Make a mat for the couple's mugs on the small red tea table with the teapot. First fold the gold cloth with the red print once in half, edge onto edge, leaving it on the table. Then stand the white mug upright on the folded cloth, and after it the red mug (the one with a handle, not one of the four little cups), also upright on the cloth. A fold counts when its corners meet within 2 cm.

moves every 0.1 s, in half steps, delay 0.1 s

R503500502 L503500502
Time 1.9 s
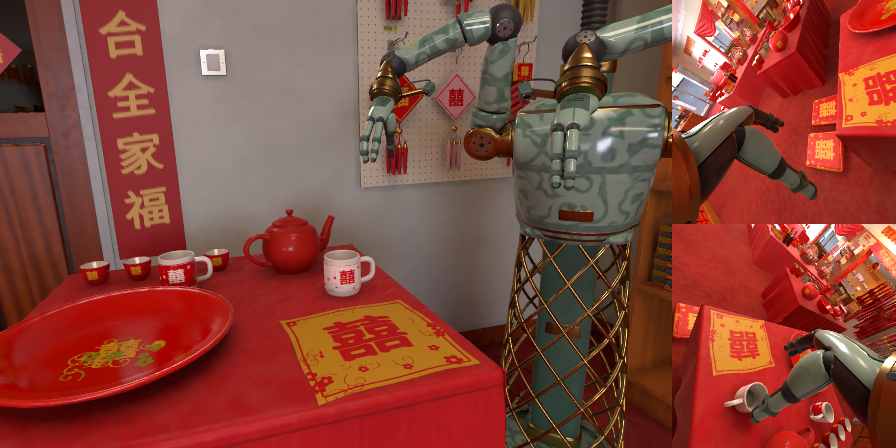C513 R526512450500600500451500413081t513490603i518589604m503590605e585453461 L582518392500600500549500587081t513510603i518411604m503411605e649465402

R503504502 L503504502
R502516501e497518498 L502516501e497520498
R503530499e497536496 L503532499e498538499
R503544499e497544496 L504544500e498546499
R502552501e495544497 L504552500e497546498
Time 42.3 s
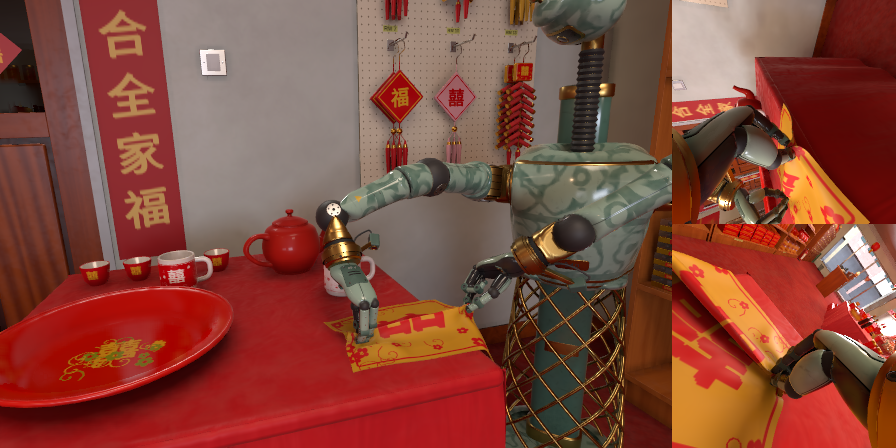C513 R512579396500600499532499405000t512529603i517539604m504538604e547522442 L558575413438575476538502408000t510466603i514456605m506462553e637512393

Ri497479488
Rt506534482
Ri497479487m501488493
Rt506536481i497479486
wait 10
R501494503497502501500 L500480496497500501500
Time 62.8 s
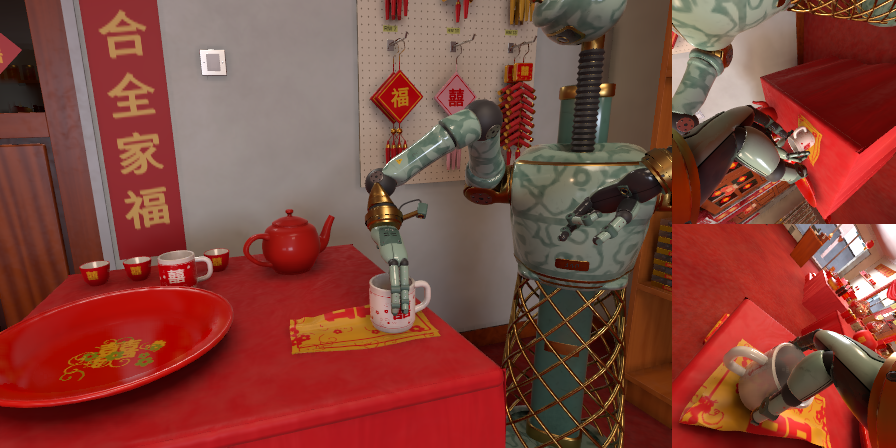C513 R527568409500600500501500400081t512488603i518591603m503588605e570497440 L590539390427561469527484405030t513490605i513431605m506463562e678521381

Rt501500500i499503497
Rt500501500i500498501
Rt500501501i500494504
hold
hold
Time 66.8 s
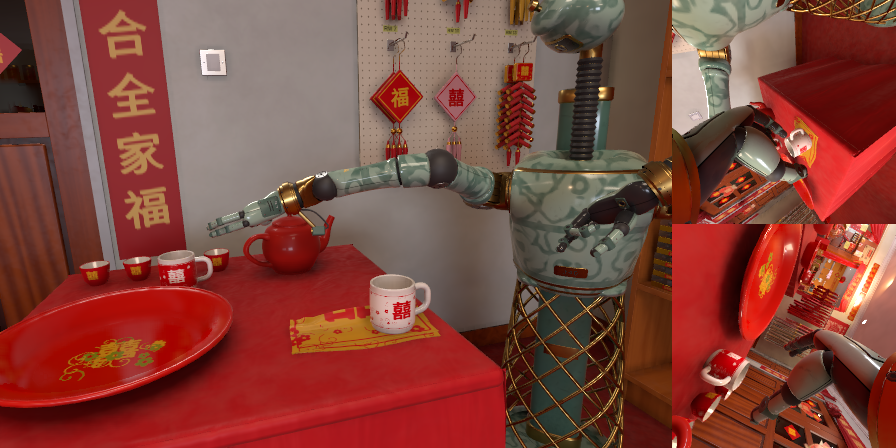C513 R452546448424541551442494418081t513489603i518590604m503589605e551518442 L589545390427561469527484405030t513490605i513431605m506463562e678525381

R505546503e499548497 L503546502e498544499
R505540503e499542502 L503542502e498542499
R503534502e498536503 L503536502e496542500
R503524502e499526506 L503522502e494534499
Re500512504 L502508501
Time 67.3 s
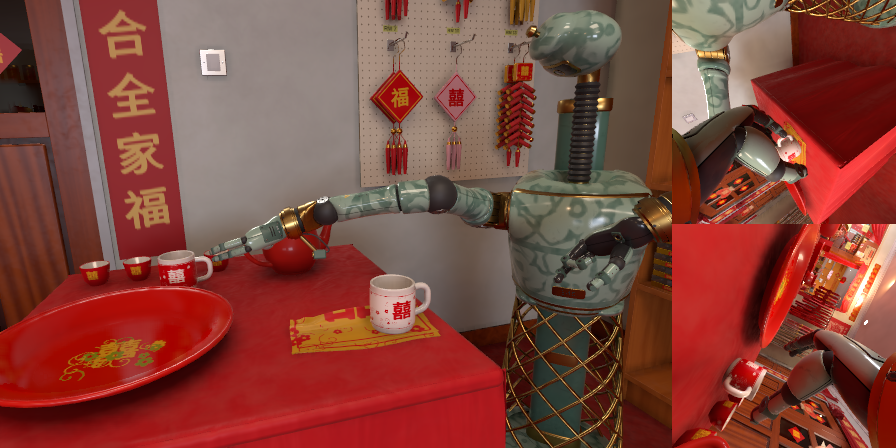C513 R452558448424541551442494419081t513489603i518590604m503589605e551530441 L589556390427561469527484405030t513490605i513431605m506463562e678537381

hold
hold
hold
hold
Rt500506501i500493501m500493500
Rt500511501i500488501m500488500
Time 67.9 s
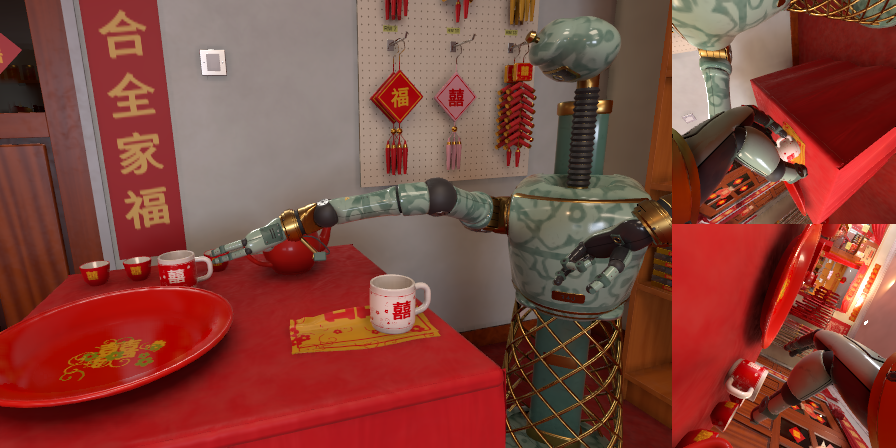C513 R452558448424541551442494418081t513489603i518589604m503589605e551532442 L589557390427561469527484405030t513490605i513431605m506463562e678539381

Rt500512501m500488500
Rt500514500i500488500m500488500
Rt500513500i500488500m500488500
Rt500513500i500488500m500488500
Rt500513500i500488500m500488500
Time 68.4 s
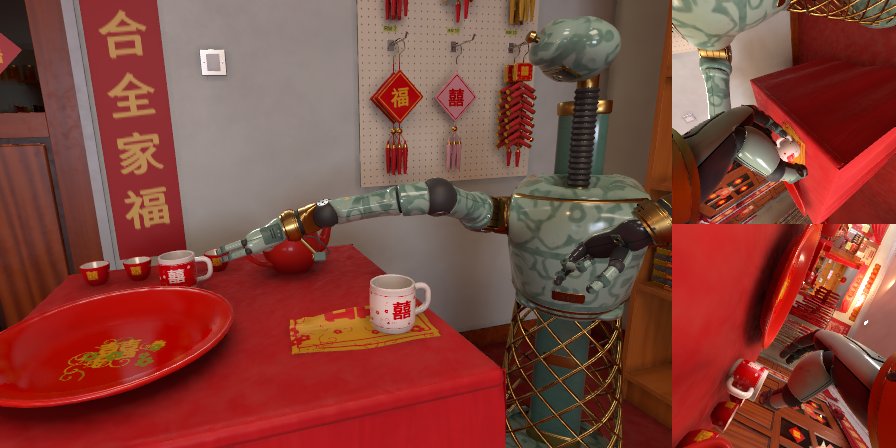C513 R452558448424541551442494418049t513508604i518570605m503570605e551532442 L589557390427561469527484405030t513490605i513431605m506463562e678539381

Rt500503500i500499500m500499500
Rt501513498i500492499m500497499
Rt500503500i500496500m500495500
Rm500495500
Rt499499501m500496501
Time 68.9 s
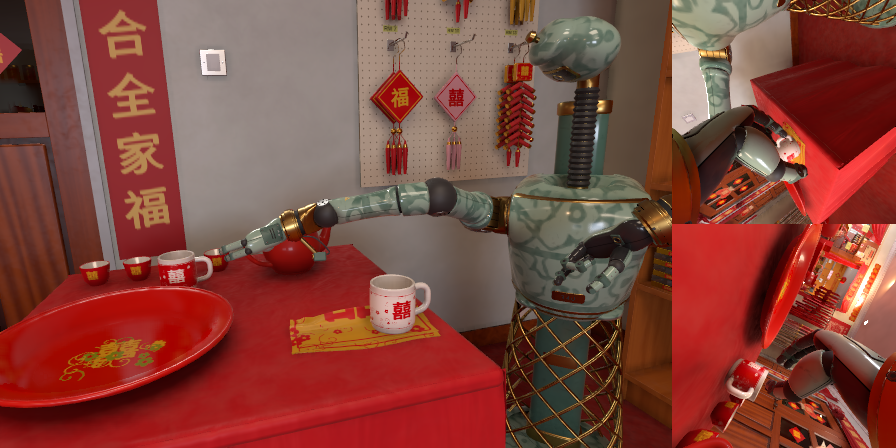C513 R452558448424541551442494418027t513520604i518559605m503561605e551532442 L589557390427561469527484405030t513490605i513431605m506463562e678539381

Rt501512497i500492498m500498499
Rt500500501i500499500m500499500
Rt500499500i500501500
hold
hold
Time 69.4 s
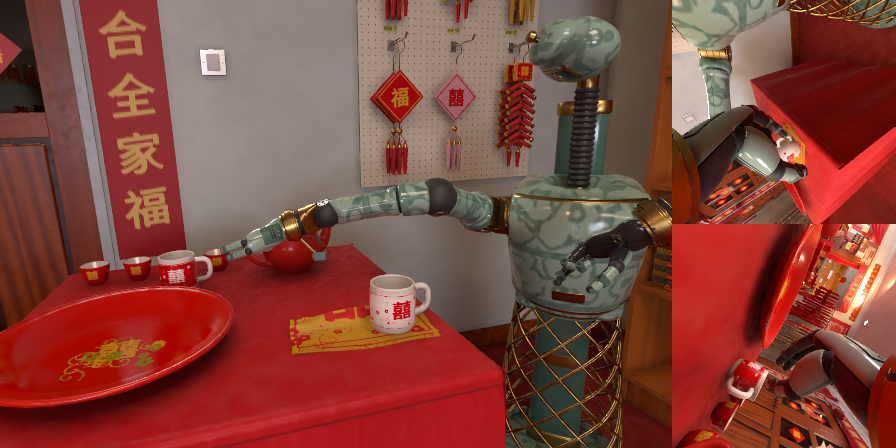C513 R452558448424541551442494418024t513522604i518557605m503559605e551532442 L589557390427561469527484405030t513490605i513431605m506463562e678539381

Rt500499500
R502500505
R494506510
R487512515
R485514519500502500500
R485512519
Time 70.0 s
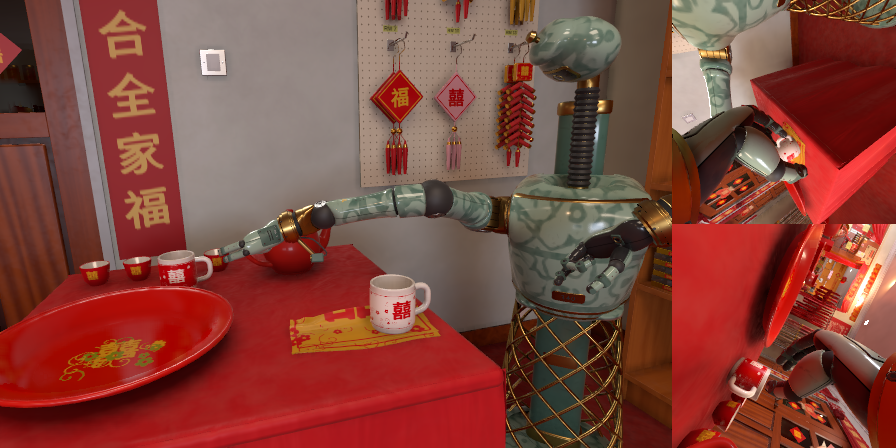C513 R450560450424541551442494419026t513520604i518558605m503559605e549533443 L589557390427561469527484405030t513490605i513431605m506463562e678539381

R486512517
R486514517
R485514519
R487512520
R487512520503502499500
